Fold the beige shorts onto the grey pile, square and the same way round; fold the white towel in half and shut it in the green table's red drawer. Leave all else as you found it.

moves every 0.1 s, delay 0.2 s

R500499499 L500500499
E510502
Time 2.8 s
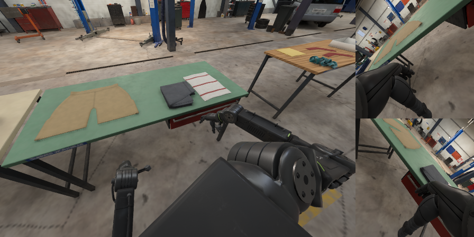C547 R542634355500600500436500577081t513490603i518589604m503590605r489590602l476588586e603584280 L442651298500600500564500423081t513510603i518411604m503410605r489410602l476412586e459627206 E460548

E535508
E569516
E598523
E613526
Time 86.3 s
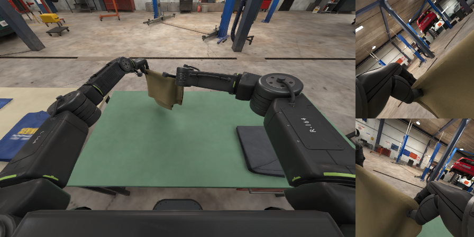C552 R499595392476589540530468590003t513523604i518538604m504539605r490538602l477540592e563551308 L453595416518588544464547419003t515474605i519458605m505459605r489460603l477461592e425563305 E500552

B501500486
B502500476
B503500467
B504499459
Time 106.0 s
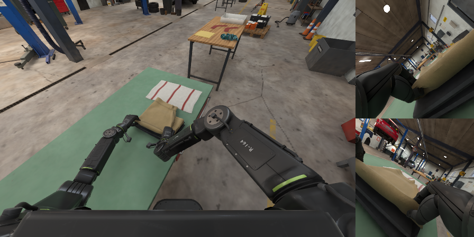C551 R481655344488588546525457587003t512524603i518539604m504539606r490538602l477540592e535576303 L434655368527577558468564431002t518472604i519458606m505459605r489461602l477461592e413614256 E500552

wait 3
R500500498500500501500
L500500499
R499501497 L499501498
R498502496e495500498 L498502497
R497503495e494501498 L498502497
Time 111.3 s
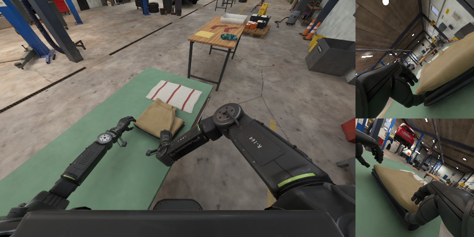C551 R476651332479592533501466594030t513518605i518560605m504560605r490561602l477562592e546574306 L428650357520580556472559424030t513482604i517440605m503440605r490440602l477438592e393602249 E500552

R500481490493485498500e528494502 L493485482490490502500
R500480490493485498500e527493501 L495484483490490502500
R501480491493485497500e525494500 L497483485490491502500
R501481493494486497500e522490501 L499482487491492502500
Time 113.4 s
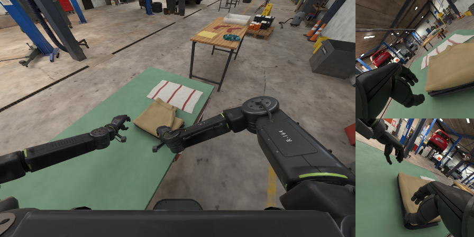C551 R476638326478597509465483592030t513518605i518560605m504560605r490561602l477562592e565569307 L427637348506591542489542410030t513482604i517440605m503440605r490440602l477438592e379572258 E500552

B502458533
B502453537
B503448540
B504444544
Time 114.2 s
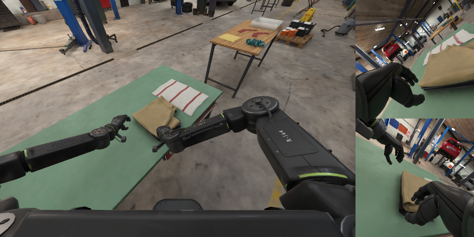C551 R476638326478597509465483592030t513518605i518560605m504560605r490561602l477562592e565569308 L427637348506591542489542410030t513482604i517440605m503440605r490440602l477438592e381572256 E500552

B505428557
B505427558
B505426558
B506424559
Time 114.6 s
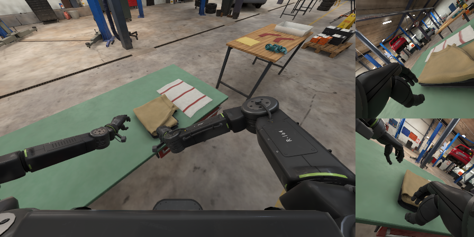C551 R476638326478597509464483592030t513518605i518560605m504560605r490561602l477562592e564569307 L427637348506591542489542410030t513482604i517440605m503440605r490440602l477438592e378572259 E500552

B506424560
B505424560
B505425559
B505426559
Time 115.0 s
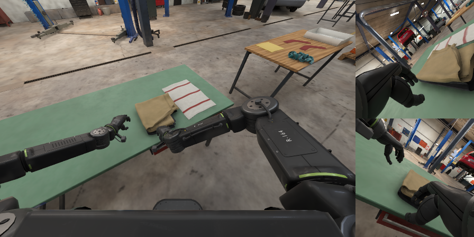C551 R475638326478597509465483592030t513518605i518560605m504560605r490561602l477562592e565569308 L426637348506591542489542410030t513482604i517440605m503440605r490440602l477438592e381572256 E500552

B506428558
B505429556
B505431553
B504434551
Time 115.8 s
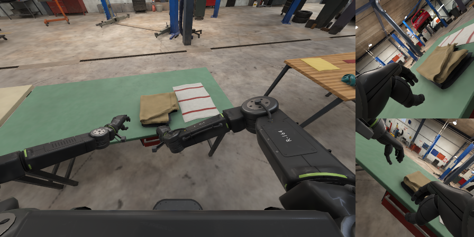C551 R475638326477597509465483592030t513518605i518560605m504560605r490561602l477562592e564569308 L426637348506591542489542410030t513482604i517440605m503440605r490440602l477438592e379572257 E500552

B503454536
B502459532
B501465528
B501471523
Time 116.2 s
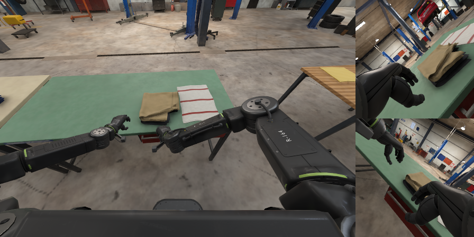C551 R475638326478597509465483592030t513518605i518560605m504560605r490561602l477562592e564569307 L426637348506591542489542410030t513482604i517440605m503440605r490440602l477438592e379572257 E500552

B501476519
L499500499 B501482514
B500488510
B500494505
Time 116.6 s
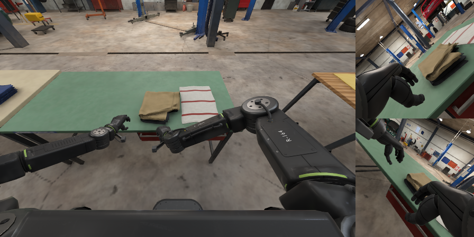C551 R475638326478597509465483592030t513518605i518560605m504560605r490561602l477562592e563569307 L426637348506591542489542410030t513482604i517440605m503440605r490440602l477438592e378572258 E500552

hold
hold
hold
hold
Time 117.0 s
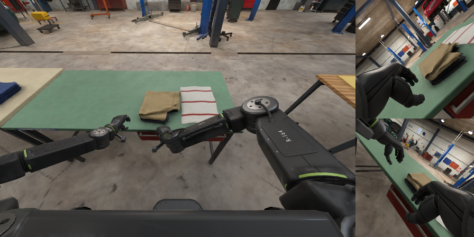C551 R475638326478597509465483592030t513518605i518560605m504560605r490561602l477562592e563569306 L426637348506591542489542410030t513482604i517440605m503440605r490440602l477438592e377572258 E500552

hold
hold
L505497500501501499500
L513493503503504497500
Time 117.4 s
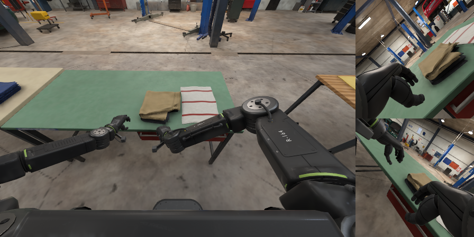C551 R475638326478597509465483592030t513518605i518560605m504560605r490561602l477562592e563569306 L426637348506591542489542410030t513482604i517440605m503440605r490440602l477438592e377572258 E500552

L526487507506508494500
L542479510509514491500
L557472511512520487500e509511512
L570466508513525485500e512514515
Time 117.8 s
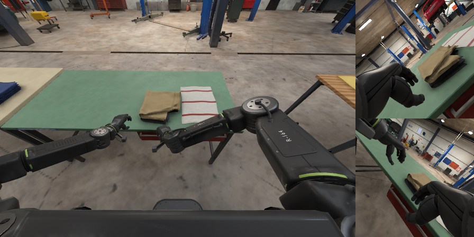C551 R475638326478597509464483592030t513518605i518560605m504560605r490561602l477562592e563569306 L431635350511589544486546412030t513482604i517440605m503440605r490440602l477438592e379574260 E500552

L581462502512531484500e515516518
L588462493510535485500e518520519
L590464485508539489500e521522521
L588471477505539494500e523526521
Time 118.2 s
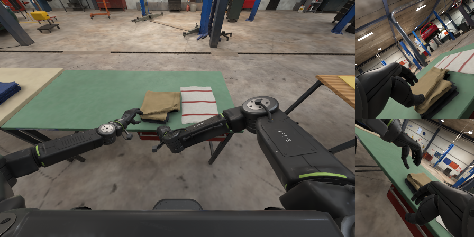C551 R475638326478597509465483592030t513518605i518560605m504560605r490561602l477562592e563569306 L453625352537579549472560425030t513482604i517440605m503440605r490440602l477438592e382578264 E500552

L580480474501538500500e527526521
L569490474497533508500e531528521
L556500481495526515500e533528520
L541508492493515522500e535528519
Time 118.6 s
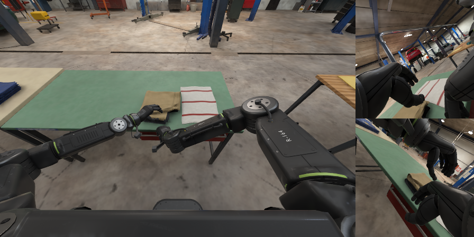C551 R475638326478597509465483592030t513518605i518560605m504560605r490561602l477562592e563569306 L480616346559574533449566444030t513482604i517440605m503440605r490440602l477438592e389584271 E500552

L526511505492503526500e537526519
L511510520493490527500e537523518
L497506532494478526500e537521516
L486500540497468523500e536519514
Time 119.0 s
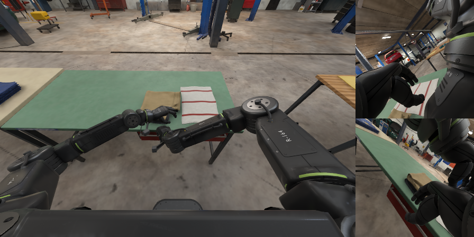C551 R475638326478597509465483592030t513518605i518560605m504560605r490561602l477562592e563569306 L493619342546587517427548451030t513482604i517440605m503440605r490440602l477438592e400593277 E500552

L478492544499460519500e535517512
L472486543501455514500e534515510
L468481539503454509500e532513509
L467478533505455504500e529512507
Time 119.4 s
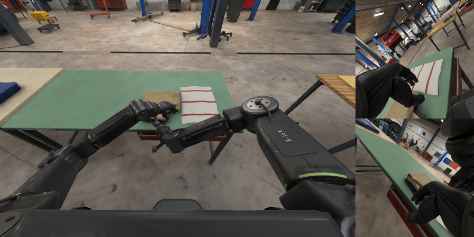C551 R475638326478597509465483592030t513518605i518560605m504560605r490561602l477562592e563569306 L488620355518596522438528427030t513482604i517440605m503440605r490440602l477438592e411598280 E500552

L468477526506459502500e525510506
L471479519506464500500
L477483513506471499500
L484487507505480499500
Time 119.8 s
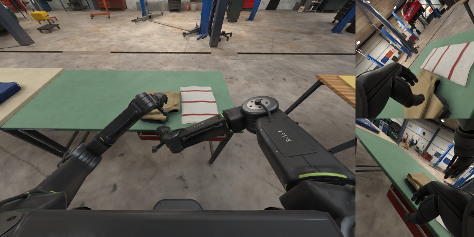C551 R475638326478597509465483592030t513518605i518560605m504560605r490561602l477562592e563569306 L477614366501595530476529407030t513482604i517440605m503440605r490440602l477438592e418601282 E500552

L491492503503488500500
hold
L498498500
hold
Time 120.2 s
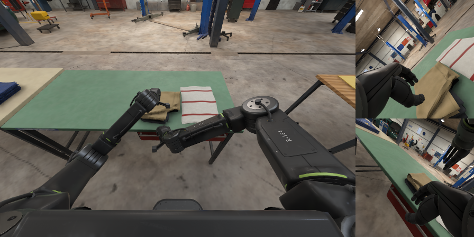C551 R475637326478597509465483592030t513518605i518560605m504560605r490561602l477562592e563569306 L472610368495594533497533406030t513482604i517440605m503440605r490440602l477438592e421602283 E500552

hold
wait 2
R499500498
R495500493499498501500
R487502486497495502500e499513496
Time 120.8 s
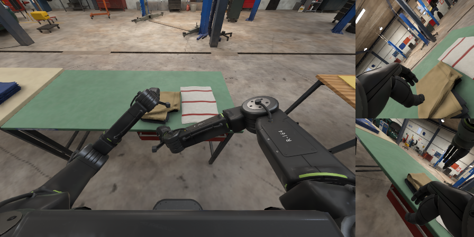C551 R475637326478597509465483592030t513518605i518560605m504560605r490561602l477562592e563569306 L471610369494594533498533406030t513482604i517440605m503440605r490440602l477438592e421602283 E500552

R477502476494491504500e498523493
R467502466492487507500e497535488
R459499458491483510500e496544483
R453494454490481514500e496553476
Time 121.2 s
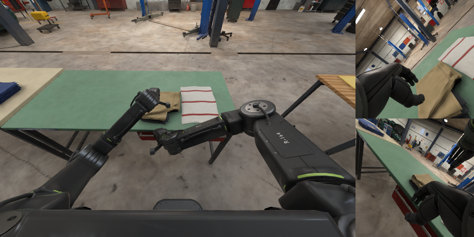C551 R469638320474597502458487590030t513518605i518560605m504560605r490561602l477562592e562574305 L471610369494594533498533406030t513482604i517440605m503440605r490440602l477438592e421602283 E500552

R450487453491479518500e495561467
R450479457493480523500e495566458
R454470466497481529500e495569448
R463461482502486534500e496569438
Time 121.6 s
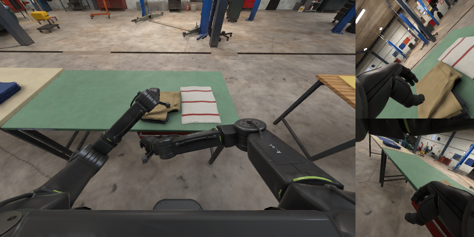C551 R453636305460591485442487580030t513518605i518560605m504560605r490561602l477562592e560592296 L471610369494594533498533406030t513482604i517440605m503440605r490440602l477438592e421602283 E500552

R476454503509492539500e496566428
R497452527518503542500e496561419
R523459550526516540500e496554411
R555474566531530534500e497545406
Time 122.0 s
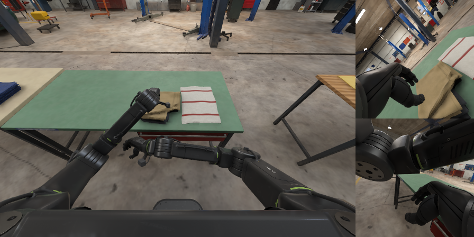C551 R442622303432571483441461571029t513518605i518560605m504560605r490561602l477562592e558612277 L471610369494594533498533406030t513482604i517440605m503440605r490440602l477438592e421602283 E500552

R586496573533543524500e497535403
R614520569532552511500
R635540555529558498500e497515405
R646554534523560487500e496507410
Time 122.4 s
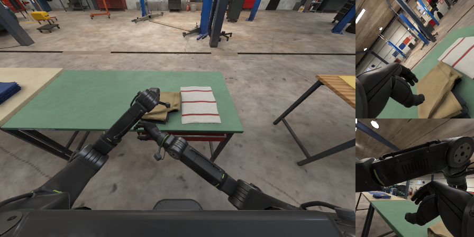C551 R462615325416545530483426565029t513518605i518560605m504560605r490561602l477562592e559624249 L471610369494594533498533406030t513482604i517440605m503440605r490440602l477438592e421602283 E500552

R648560513517558479500e495499417
R642559495511554475500e495494427
R627552482506547473500e495491439
R605542475502538475500e495491451
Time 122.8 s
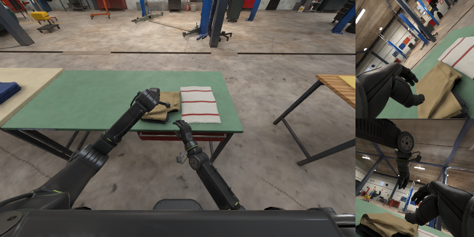C551 R507632335457543579505413550029t513518605i518560605m504560605r490561602l477562592e559625224 L471610369494594533498533406030t513482604i517440605m503440605r490440602l477438592e421602283 E500552

R579530475500529480500e495492464
R551519481500519486500e495494477
hold
hold
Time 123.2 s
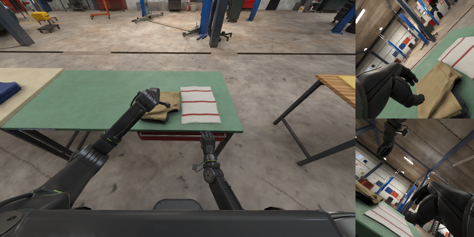C551 R534642330493547588502412547029t513518605i518560605m504560605r490561602l477562592e559623213 L471610369494594533498533406030t513482604i517440605m503440605r490440602l477438592e421602283 E500552

R504501498
hold
hold
hold
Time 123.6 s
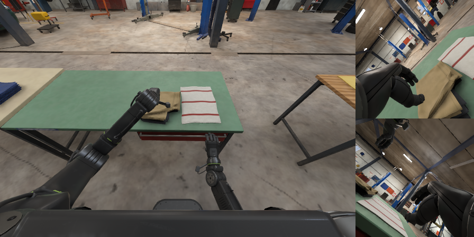C551 R539644328501547588500412547029t513518605i518560605m504560605r490561602l477562592e558622210 L471610369494594533498533406030t513482604i517440605m503440605r490440602l477438592e421602283 E500552

R500500499 L501500499
R500504499e499505500 L500504499e501506500
R500511499e499512500 L500511499e501513500
R500520499e499521501 L500520499e501521499
R500529499e501526502 L500528499e501527499
R500533499e501529503 L501533499e500530498
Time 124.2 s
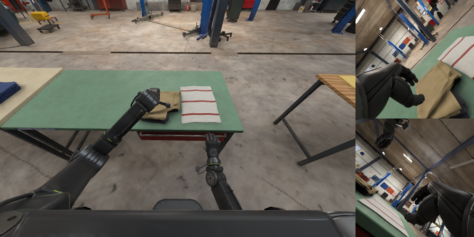C551 R539644328501547588500412547029t513518605i518560605m504560605r490561602l477562592e558622210 L471610369494594534498533406030t513482604i517440605m503440605r490440602l477438592e422603283 E500552

R500532499e501530502 L501532499e500530499
R500531499e500530501 L500531499e500530499
R500529499e500530501 L500529499e500530500
R500530499e500530501 L500530499e500530499
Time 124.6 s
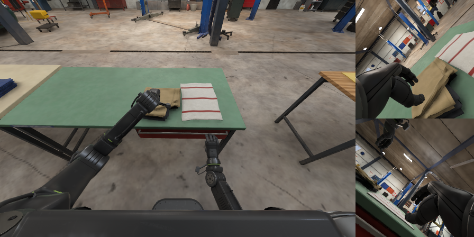C551 R539645328501547588500412547029t513518605i518560605m504560605r490561602l477562592e558621210 L471611369494594533498533406030t513482604i517440605m503440605r490440602l477438592e422602283 E500552

R500528499e500529501 L500528499e500529500
R500528499e500529501 L500528499e500529500
R500527499e500529500 L500527499e500529500
R500528499e499529500 L500527499e500529500
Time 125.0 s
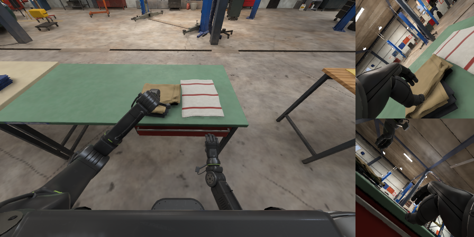C551 R539646328501547588500412547029t513518605i518560605m504560605r490561602l477562592e558622210 L471612369494594533498533406030t513482604i517440605m503440605r490440602l477438592e422603283 E500552

R500525499e499529499 L500524499e500528502
R500518500e498525498 L500517499e500523503
Le500514502
hold
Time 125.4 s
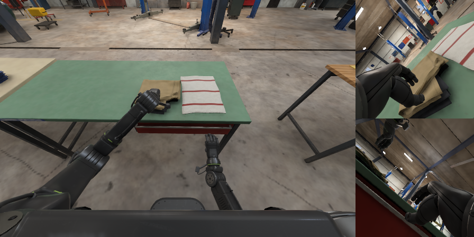C551 R539645328501547588500412547029t513518605i518560605m504560605r490561602l477562592e558621210 L471611369494594534498533406030t513482604i517440605m503440605r490440602l477438592e422602283 E500552

hold
hold
hold
R500502502t500498500i500502500m500502500r500502500l500502500
R500503505502500500500
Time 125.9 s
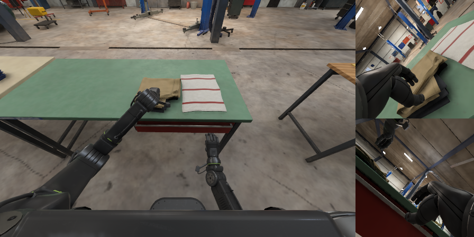C551 R539644328501547588500412547029t513518605i518560605m504560605r490561602l477562592e558622210 L471610369494594534498534406030t513482604i517440605m503440605r490440602l477438592e422603283 E500552

R500506510503500500500m500502500
R500508514505500500500
R501510519506500500500
R501511522507500500500 L500500499
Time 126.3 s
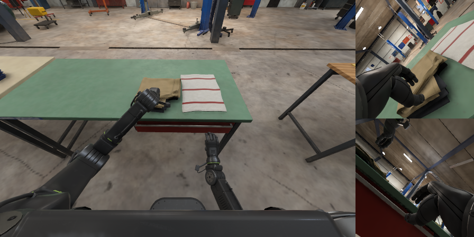C551 R539645331501544590500410544033t513516605i518562605m504562605r490563602l477564592e559623213 L471610369494594533498533406030t513482604i517440605m503440605r490440602l477438592e422603283 E500552

R501512524507500500500
R500513524507500500500
R500512523506500500500
R500511521506500500500
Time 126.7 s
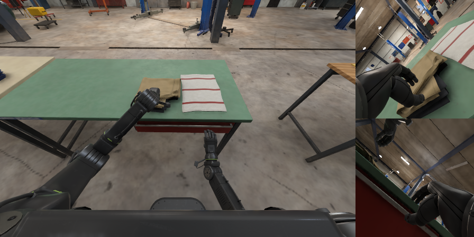C551 R539649338502537593501407537033t513516605i518562605m504562605r490563602l477564592e560625223 L471610369494594534498533406030t513482604i517440605m503440605r490440602l477438592e422603283 E500552

R500509517505500500500
R500507513
R500504507502500500500
hold
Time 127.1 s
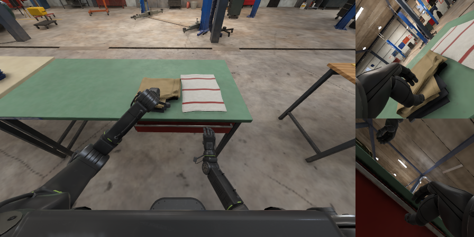C551 R539652344501532595501405532033t513516605i518562605m504562605r490563602l477564592e559626233 L471610369494594533498533406030t513482604i517440605m503440605r490440602l477438592e422603283 E500552

hold
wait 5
R499500500
hold
hold
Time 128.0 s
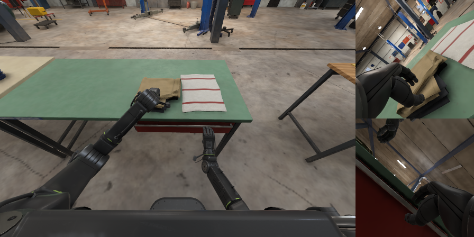C551 R539653345502531595501405531033t513516605i518562605m504562605r490563602l477564592e559626234 L471610369494594533498533406030t513482604i517440605m503440605r490440602l477438592e422603283 E500552

hold
R500499499
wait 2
R500499500t500502500r500497500l500497500
R500499501501500500500t501510498i500495499m500497499
R500499503503500500500t500503500i500498500m500498500r500498500l500499500
R500498504504500500500t500507499i500497500m500498500r500499500l500499500
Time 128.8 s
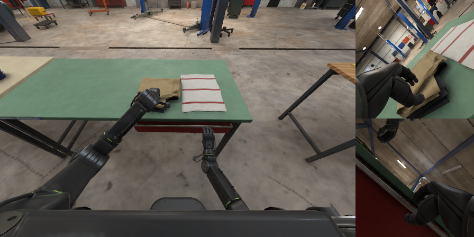C551 R539653345502531595501405531032t513517605i518562605m504562605r490561602l477563592e559626235 L471610369494594533498533406030t513482604i517440605m503440605r490440602l477438592e422603283 E500552

R501499505505499500500t501515496i500492499m500496499
R501498506505499500500t500497500i500500501m500499500
R501499507505500500500i500502500
R500499507505500500500
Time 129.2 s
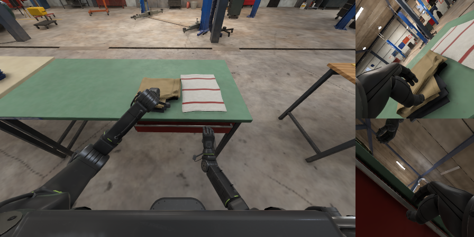C551 R539652346501528596501404528020t513526603i518557605m504559605r490560602l477562592e559626237 L471610369494594533498533406030t513482604i517440605m503440605r490440602l477438592e422603283 E500552

R500499508504500500500
R500499507503500500500
R500499507
R500500507
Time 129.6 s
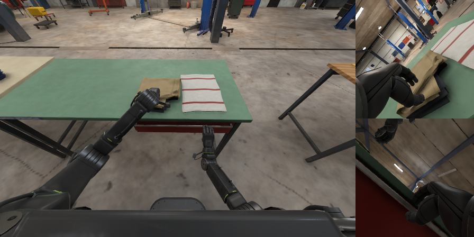C551 R539652349501522598500402522027t513519604i518559605m504559605r490560602l477561592e558625242 L471610369494594533498533406030t513482604i517440605m503440605r490440602l477438592e422603283 E500552

R500499507
R500500507
R500500506
R500500505
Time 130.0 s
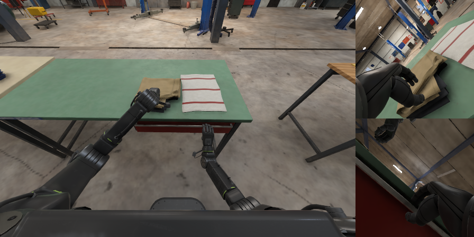C551 R539652352501521598500402521027t513519604i518559605m504559605r490560602l477561592e558625245 L471610369494594534498533406030t513482604i517440605m503440605r490440602l477438592e422603283 E500552

hold
hold
hold
hold
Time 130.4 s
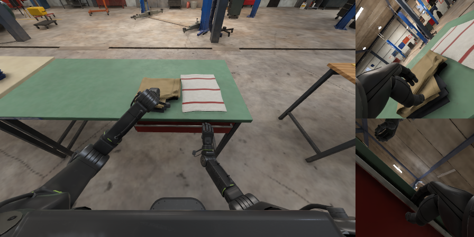C551 R539652353501521598500402521027t513519604i518559605m504559605r490560602l477561592e557624247 L471610369494594533498533406030t513482604i517440605m503440605r490440602l477438592e422603283 E500552

Rt500502500i500498500m500497500r500497500l500497500
Rt500504500i500496500m500496500r500495500l500496500
Rm500495500l500495500
Rt500503500i500496500m500495500r500495500l500495500
Rt500503500i500496500m500495500r500495500l500495500
Rm500495500r500495500l500494500
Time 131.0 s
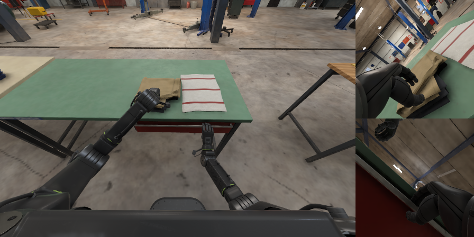C551 R539652353501521598500402521020t513523604i518556605m504555605r490555602l477557592e557624247 L471610369494594533498533406030t513482604i517440605m503440605r490440602l477438592e422603283 E500552

Rt500503500i500496500m499500500r500495500l500494500
Rt500503501i500496501m500501500r499500500l500494500
Rt500503500i500496500r500501500l500494500
Rt500504500i500501500l500495500
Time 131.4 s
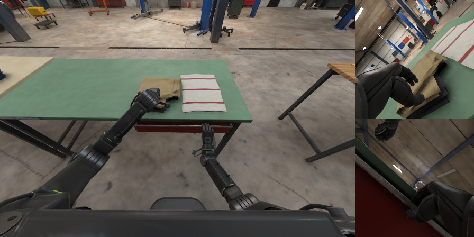C551 R539652353501521598500402521014t513525604i518552605m503552606r489551603l477550592e557625247 L471610369494594534498533406030t513482604i517440605m503440605r490440602l477438592e422603283 E500552

Rt499505500
Rt500501500i500499499m500499500r500499500l500499499
Rt501515495i499489497m500495498r500497499l500501499
Rt503528486i499481493m500491496r500495498
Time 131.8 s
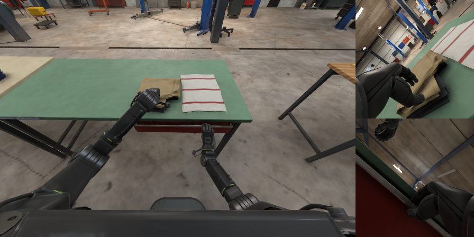C551 R539652353501521598500402521012t513528605i518553606m504553606r489552602l476546592e557625247 L471610369494594534498533406030t513482604i517440605m503440605r490440602l477438592e422603283 E500552

Rt505535479i499478490m500489495r501494498l501500500
Rl501498499
Ri499478490
hold
hold
